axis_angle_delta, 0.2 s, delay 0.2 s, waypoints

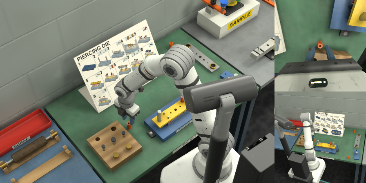R 455 165 67, 0 0 -100, -96 -28 0, 36. Base. Camera -519 674 1556, 56 -33 -76, -55 -83 -5

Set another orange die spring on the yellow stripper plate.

position: 0.0 0.0 -3.4; rotation: -0.40 -0.07 0.91 0.5
base: -0.1 0.0 0.0
